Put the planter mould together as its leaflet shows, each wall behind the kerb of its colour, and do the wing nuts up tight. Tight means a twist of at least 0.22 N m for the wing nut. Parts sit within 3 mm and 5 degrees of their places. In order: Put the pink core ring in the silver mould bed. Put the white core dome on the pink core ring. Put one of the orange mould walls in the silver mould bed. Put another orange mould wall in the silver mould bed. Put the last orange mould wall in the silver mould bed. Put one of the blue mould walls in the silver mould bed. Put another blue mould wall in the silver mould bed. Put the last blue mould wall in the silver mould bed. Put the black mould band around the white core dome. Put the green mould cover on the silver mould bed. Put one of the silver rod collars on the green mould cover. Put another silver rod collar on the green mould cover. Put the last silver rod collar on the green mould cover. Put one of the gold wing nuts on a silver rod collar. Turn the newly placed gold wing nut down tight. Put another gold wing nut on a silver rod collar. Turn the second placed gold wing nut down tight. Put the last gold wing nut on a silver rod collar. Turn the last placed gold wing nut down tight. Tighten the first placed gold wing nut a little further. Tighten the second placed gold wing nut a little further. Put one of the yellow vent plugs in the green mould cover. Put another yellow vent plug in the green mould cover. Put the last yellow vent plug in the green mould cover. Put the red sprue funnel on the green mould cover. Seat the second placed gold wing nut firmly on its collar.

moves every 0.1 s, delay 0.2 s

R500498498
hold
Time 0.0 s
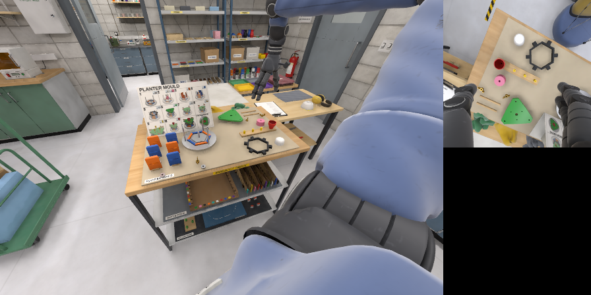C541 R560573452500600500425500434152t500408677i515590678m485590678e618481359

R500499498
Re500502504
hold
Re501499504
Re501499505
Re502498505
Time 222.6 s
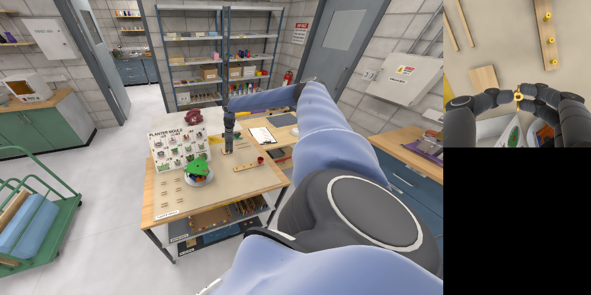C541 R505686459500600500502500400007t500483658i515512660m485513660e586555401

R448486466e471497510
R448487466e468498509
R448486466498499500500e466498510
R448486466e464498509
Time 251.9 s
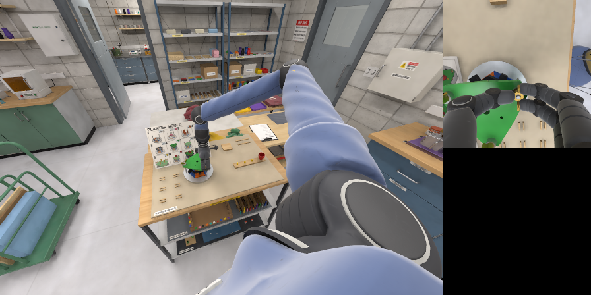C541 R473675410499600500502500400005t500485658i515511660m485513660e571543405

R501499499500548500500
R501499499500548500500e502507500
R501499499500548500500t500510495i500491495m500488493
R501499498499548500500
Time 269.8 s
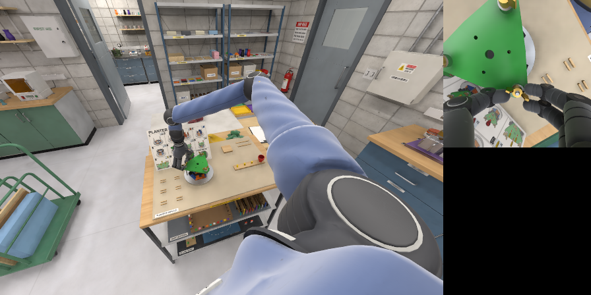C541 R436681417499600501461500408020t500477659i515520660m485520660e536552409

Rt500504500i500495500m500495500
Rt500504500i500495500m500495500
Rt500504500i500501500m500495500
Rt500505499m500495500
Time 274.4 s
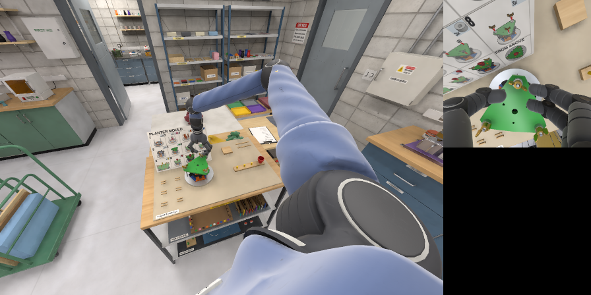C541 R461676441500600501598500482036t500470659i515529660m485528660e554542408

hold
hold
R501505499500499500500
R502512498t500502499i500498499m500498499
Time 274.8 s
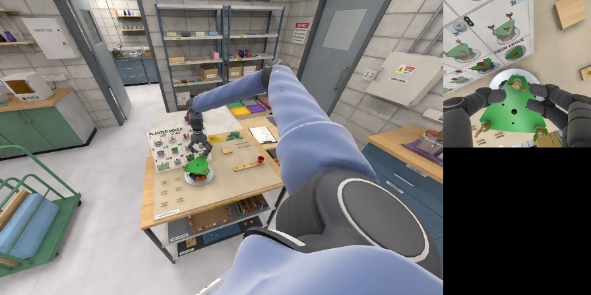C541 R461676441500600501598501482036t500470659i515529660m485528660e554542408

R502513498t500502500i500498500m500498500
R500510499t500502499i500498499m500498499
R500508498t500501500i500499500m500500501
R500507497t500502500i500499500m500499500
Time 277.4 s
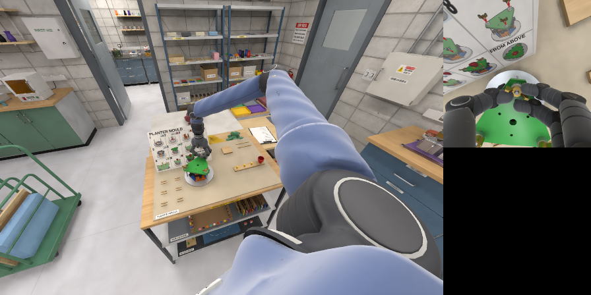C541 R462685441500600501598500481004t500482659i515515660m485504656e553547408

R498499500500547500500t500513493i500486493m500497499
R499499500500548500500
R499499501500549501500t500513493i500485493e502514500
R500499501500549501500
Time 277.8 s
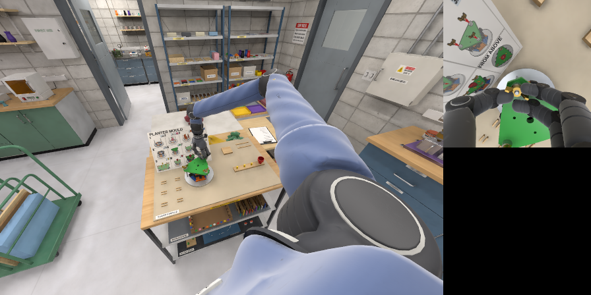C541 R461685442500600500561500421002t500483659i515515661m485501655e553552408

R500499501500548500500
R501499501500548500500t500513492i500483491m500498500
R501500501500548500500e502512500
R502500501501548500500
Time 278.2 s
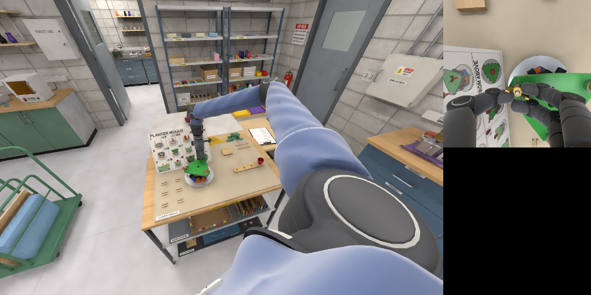C541 R460688443500600500502500400001t500484659i515515662m485500655e554560408

R502499501501548500500
R502500500500538500500
R502500499500519500500
hold
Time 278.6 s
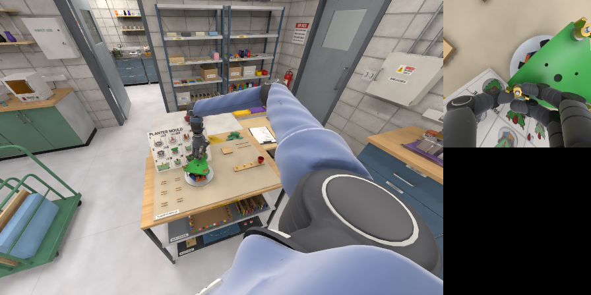C541 R460685444500600500437500423001t500484659i515516662m485499655e556561408

hold
R502499499501520500500e500503500
R503499500501540500500
R503500500501548500500
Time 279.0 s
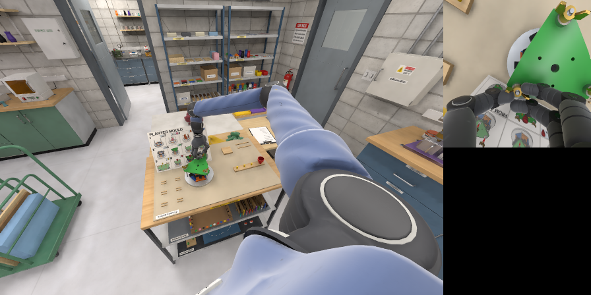C541 R461685444500600500427500432001t500484659i515516662m485499655e556562408

R504500499500549500500e503511499
R503499499500536500500e502507499
R502500499501517500500
hold
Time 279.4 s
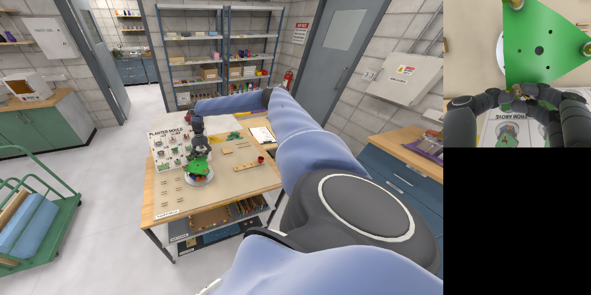C541 R462685445499600499400499497001t500484659i515516662m485499655e558565407

hold
R502500499501521499500
R503500498501542499500
R503499497501549500500t500512494e503509499
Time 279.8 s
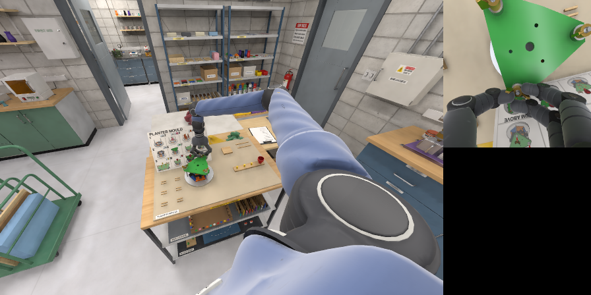C541 R462685445499600500400499504001t500484659i515516662m485499655e559566407

R502499497501550500500t500514492i500484492
R500499499501538500500t500514492i500485493m500499500
R498498501501520500500t500513493i500487494m500498500
R497498503i500488494
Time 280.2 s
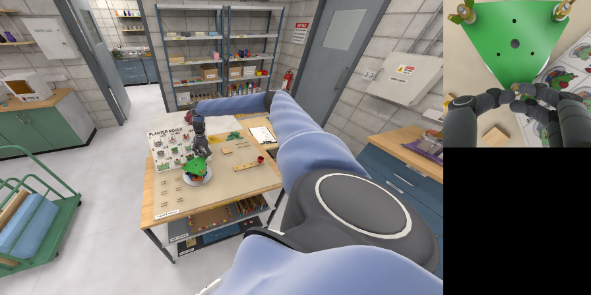C541 R463685444500600500423500563000t500487658i515509660m485498655e560568407

hold
Rt500511494i500490495
R498498502500501501500t500505498i500496498m500500499
R498498502500495500500t500499500i500501500m500501500
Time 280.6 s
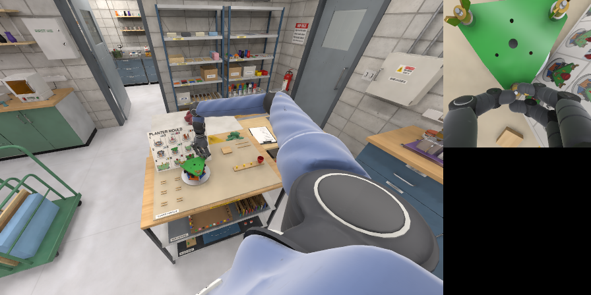C541 R464685444500600500425500566000t500486658i515509661m485497655e560569407

R498498502500491500500t500498500i500502500m500502500
R498498501500489500500t500498500i500503500m500503500
R499498500501489500500t500497500i500505500m500505500
R499497500501490500500t500491500i500511499m500518502e497496501
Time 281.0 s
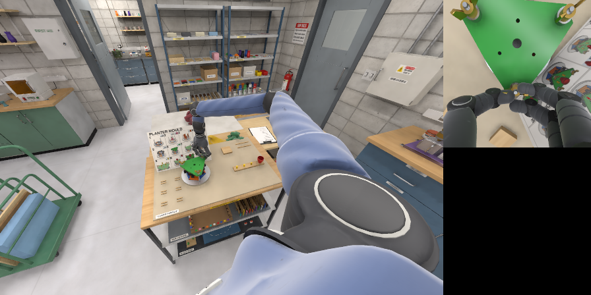C541 R463685444500600500415500552000t500483659i515511661m485499655e560568407

R499495499500493500500t500483501i500513499m500525503
R499495499500498500500t500482502i500517500m500527504
R500495499t500491500i500514500
R500495498t500498499
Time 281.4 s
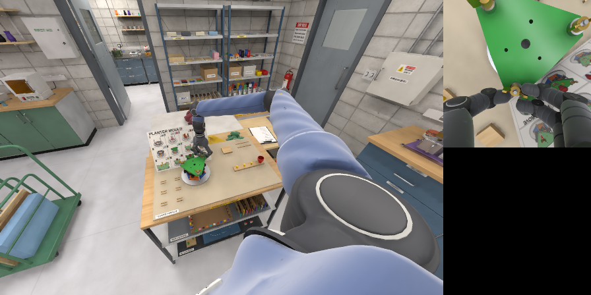C541 R463684444499600500409500541026t500471659i515521660m485518658e560566407

R500491498m500504501
R500488498i500501500e497491501
R499485498e496484502
R499484498m500501500e495481502
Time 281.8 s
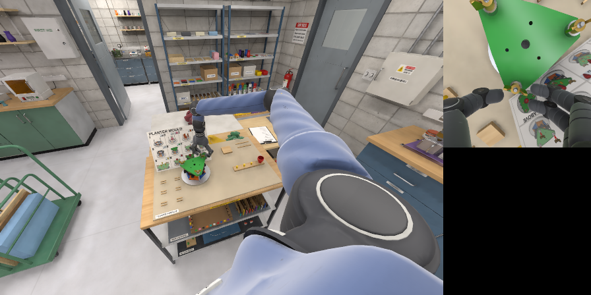C541 R463682444499600500409499542044t500465659i515533660m485531660e561564407

R500486498e496485501
R500488499e496486501
R501496498
hold
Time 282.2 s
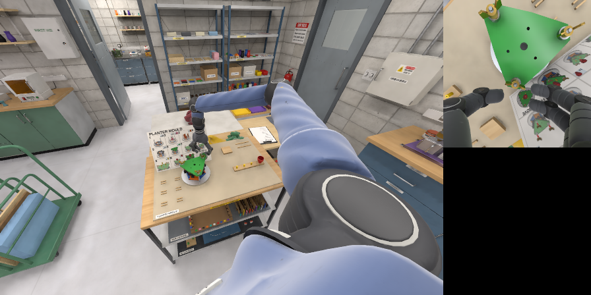C541 R463678444499600500409499542044t500466659i515533660m485532660e560557408

hold
hold
R499495498500480500500t500504500i500498500m500497500
R499492498501460500500t500507500i500495500m500495500
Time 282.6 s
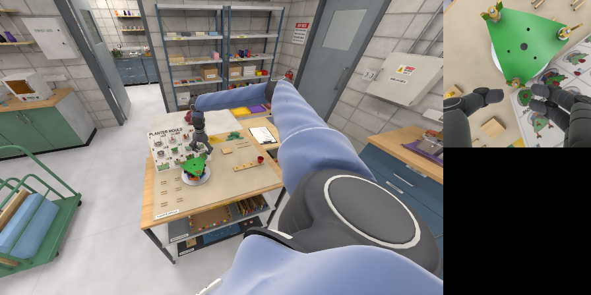C541 R463677444499600500409499542044t500466659i515533660m485533660e560556407

R500491498501454500500m500495500e496489501
R501492498500454499500t500504500i500495500m500495500e495488501
R500493498500454499500t500502500i500495500m500495500e495490501
R500494496500454500500t500502500e497493500
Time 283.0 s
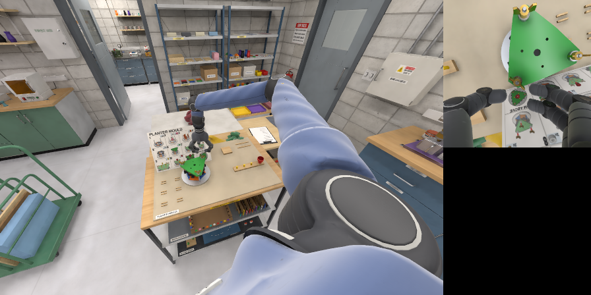C541 R463676444500600500401500487034t500472659i515528660m485528660e559553407

R500491496500456500500t500499500i500500501m500499500e498491500
R502494494500462499500t500501499i500498499m500498499e498493500
R502501494500477500500t500502500i500499500m500499500e498499500
R500507496t500502499i500498499m500498499
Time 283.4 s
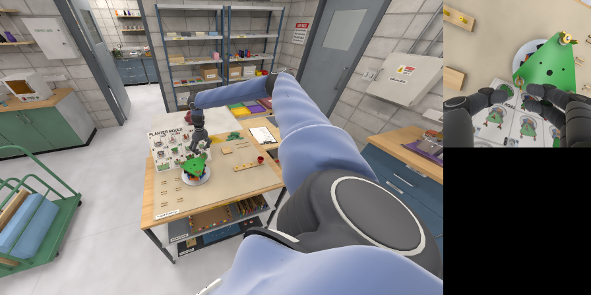C541 R463672443500600500431500428029t500473659i515525660m485524660e559547407

R500511497t500501500i500499500m500500501
R500510498m500501500
R500505499
R500500499
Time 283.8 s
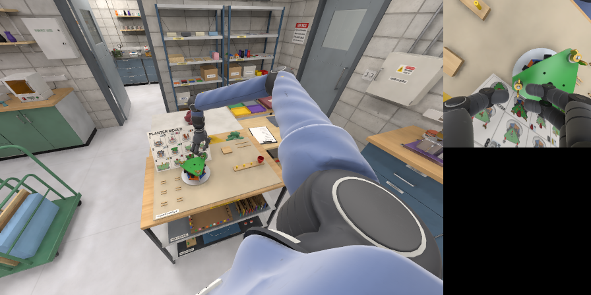C541 R464676442500600500441500419026t500475658i515523660m485523660e559549408

hold
hold
R500498498
hold
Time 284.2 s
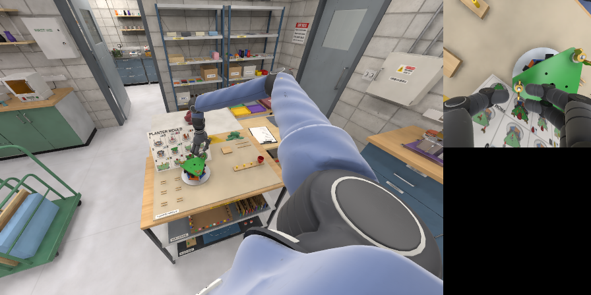C541 R464676442500600500441500420026t500475658i515523660m485524660e559549408

hold
R500505498
R500511498
R500514498
R500513498
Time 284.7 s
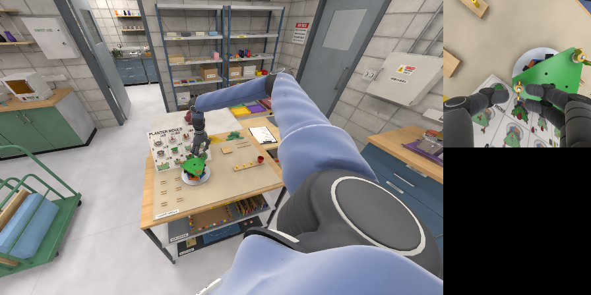C541 R464679442500600500441500420026t500475658i515523660m485524660e558550408

R501510498
R501507498501500500500
hold
hold
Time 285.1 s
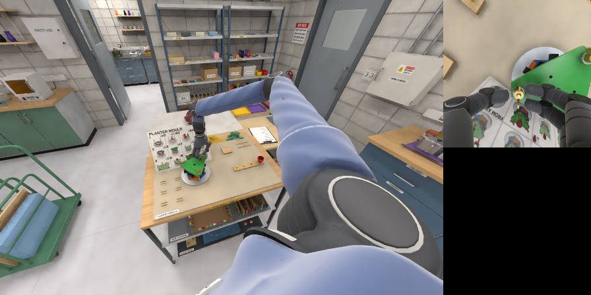C541 R464685442500600501441500420026t500475658i515523660m485524660e557553408

R499498499
hold
hold
hold
Rt500505500i500496500m500495500
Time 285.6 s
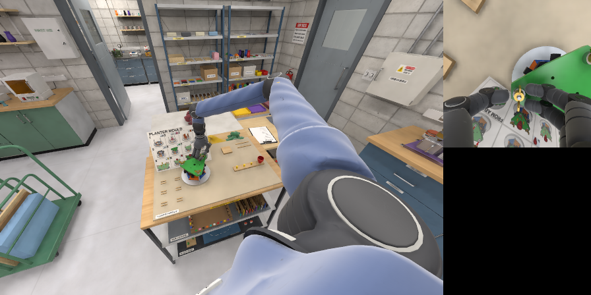C541 R464685442500600501441500420026t500475658i515523660m485524660e557553408

hold
Ri500495500
Rt500503500i500496500m500495500
Ri500496500m500495500
Rt500503500i500496500m500495500
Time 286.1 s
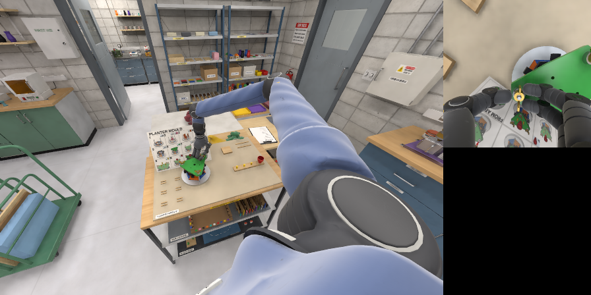C541 R464685442500600501441500420014t500480658i515517660m485518660e557553408

Rt500503500i500496500m500495500
Rt500504500i500495500m500501500
Rt500504500i500501500m500501500
Rt500501499i500499499m500497499
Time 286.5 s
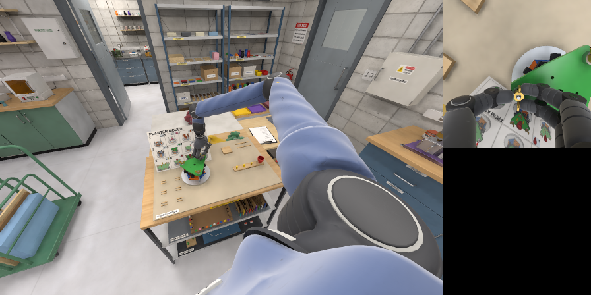C541 R464685442500600501441500420008t500484659i515514660m485515660e557553408

Rt500504496i500495497m500493497
Rt500507495i500492496m500491496
Ri500492496m500491496
Rt500508496i500492496m500491495
Rt500509495i500491496m500490495
Ri500491495
Rt500510495i500490495m500489495
R501498498500505500500
R501498498500516500500e498503500
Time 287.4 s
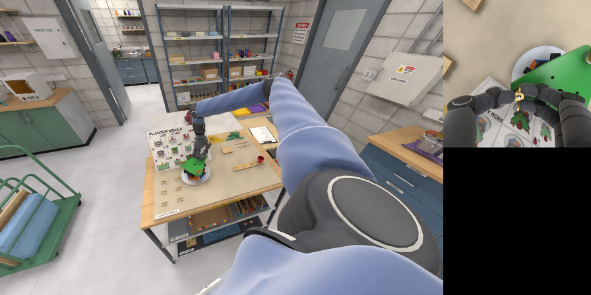C541 R464685442500600501440500420005t500485657i515513659m485514660e557553408

R501498498500523500500
R501499498500525500500m500487494
R501499499500520500500
R501499499500510500500i500495497m500484491
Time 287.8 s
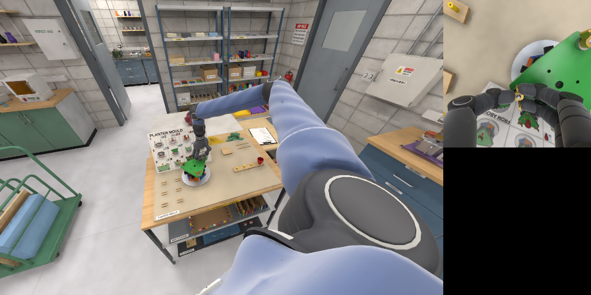C541 R464687442500600501418500443005t500486658i515509658m485517662e558557408

Ri500496498m500484492
R501500500
hold
Rm500483490
hold
R501500500499495500500
R500500500499484500500
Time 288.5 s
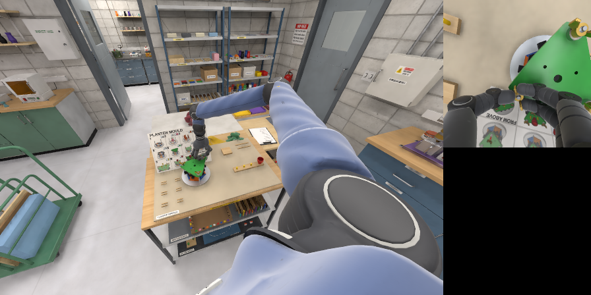C541 R464687442500600501416500445005t500486658i515509658m485517662e558558408

R500500500500476500500
R500500500500473500500
R500500500500472500500e494496502
R500499499500471500500
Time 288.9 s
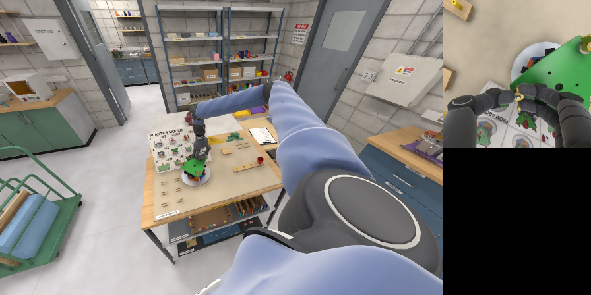C541 R464687442500600500437500423005t500486658i515512659m485514661e557556408

R500499499500477500500
R501500499500489500500i500488496m500489493
hold
Ri500486494m500492495
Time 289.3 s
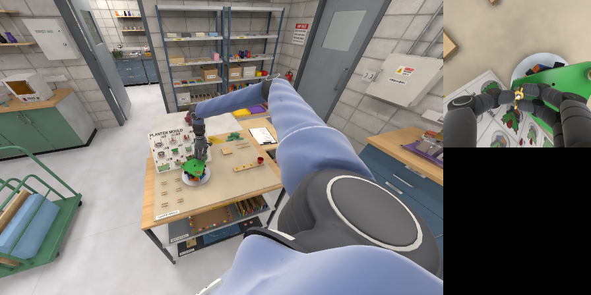C541 R463687442500600500462500407005t500485658i515516660m485510659e556554408

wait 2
R501501499500488500500
R501501499500479500500
R501501499500484500500
Rm500495497
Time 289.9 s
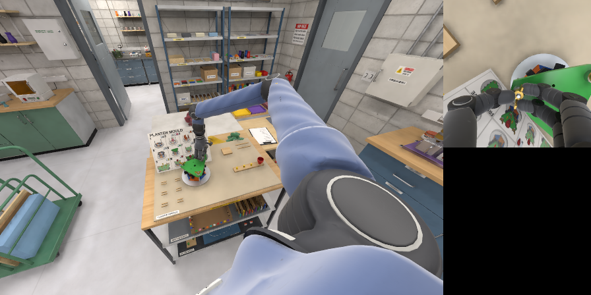C541 R463687442500600500472500404005t500485658i515518661m485509658e555554409

hold
hold
R502502498500509501500
R503502498500521501500
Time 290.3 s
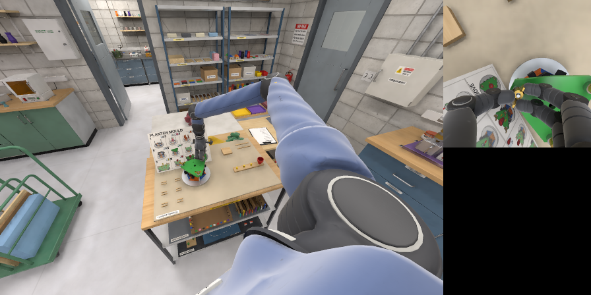C541 R463687442500600500480501402006t500485658i515519661m485508658e555553409

R503502498500526500500i500482491m500496498
R503502498500527500500e499504501
R503502498500528500500i500486493m500493498
R503502497500528500500
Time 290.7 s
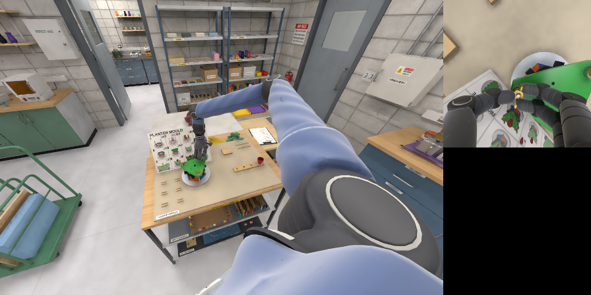C541 R463687442500600501450501413005t500485658i515514660m485511658e557555408

R503502497500528500500i500489493m500490496
R503503498499527500500i500491494m500487495
R503503498499518500500
Ri500495497
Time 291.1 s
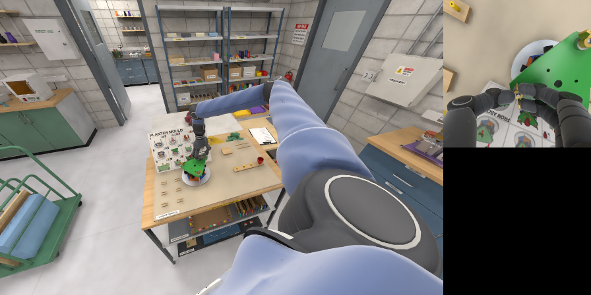C541 R463686442499600502420501440005t500485658i515509659m485516661e558558408

hold
hold
Rt500505498i500498499m500492497
R502502499t500500499i500499500m500499500
Rt500498500i500502500m500501500
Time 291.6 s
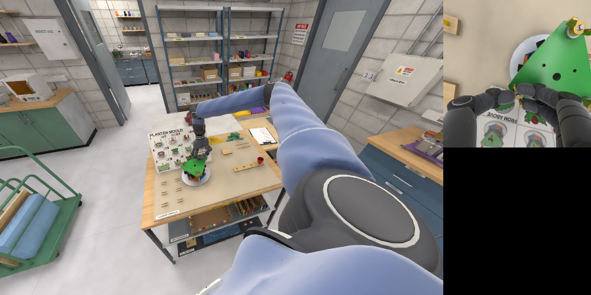C541 R464686442499600501415500448006t500485658i515508658m485518661e559558408

Rt500497500i500503500m500502500
R501500499t500495501i500505500m500503500
R501496499t500492501i500511501m500506500
R500491498t500491501i500514501m500508499
R500486498i500512501m500508498
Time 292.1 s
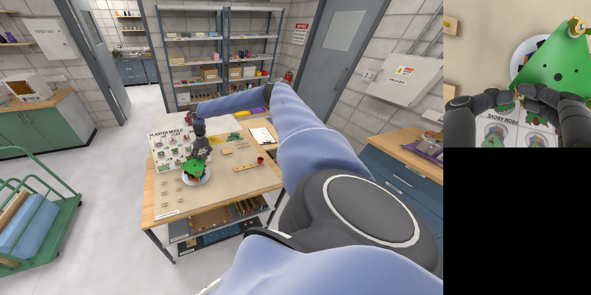C541 R464686442500600501414500449016t500480658i515514658m485523661e559558408

R500486498i500507501m500502499
R500488498m500498500e498495501
R499492498m500496500e496495501
Re496498501
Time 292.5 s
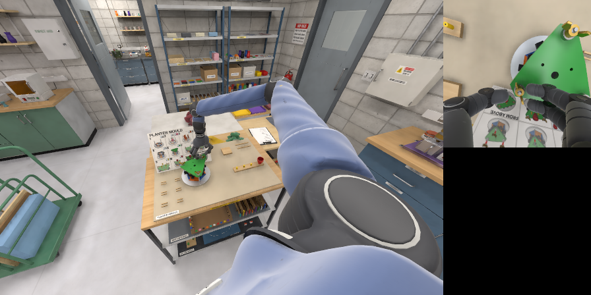C541 R464682442500600501414500449031t500473659i515525659m485529660e560556407

hold
hold
Ri500500501
Rt500493507i500507507m500507507
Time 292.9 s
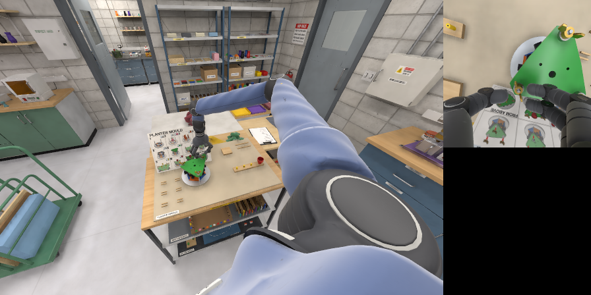C541 R464681442500600501414500449030t500473659i515526660m485526660e559554408

Rt500475517i500527518m500527518
Rt500450519i500550519m500550519
Rt500447510i500554509m500554509
Rt500464501
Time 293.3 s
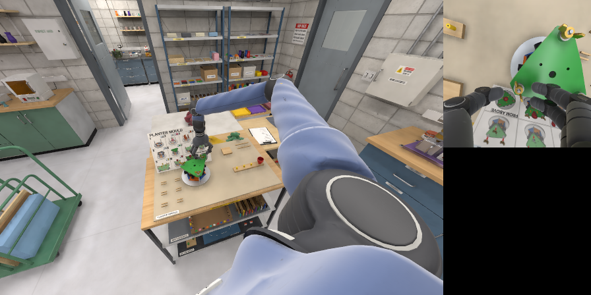C541 R464681441500600501414500449085t500447677i515554678m485554678e559554408

Rt500482497i500517497m500517497
hold
hold
R505490498t500504500i500496500m500496500
